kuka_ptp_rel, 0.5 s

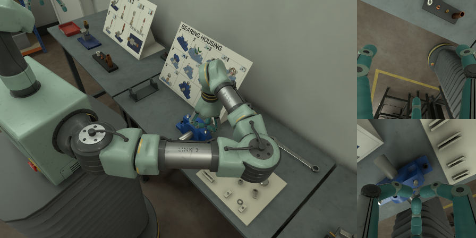R joints 88 60 -82 120 -127 118 2, 415 -294 115, -1 0 -100, -95 -30 1, 14, tips 0 -16 132, 13 7 131, -13 7 131. L joints 155 70 -133 81 -134 148 -103, 379 555 324, 0 0 -100, 65 -76 0, 142, tips 0 82 147, 71 -41 147, -71 -41 147. Torso joints 357. Base. Camera -93 -565 792, 52 41 -75, 62 -78 0

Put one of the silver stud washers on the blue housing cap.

R: PTP_REL {A1 -0.53, A2 0.11, A3 -0.35, A4 0.27, A5 -0.28, A6 -1.19, A7 0.55}
R: GRIP(0.0)
L: PTP_REL {A1 -0.07, A2 -0.01, A3 0.02, A4 -0.06, A5 0.03, A6 -0.05, A7 -0.01}
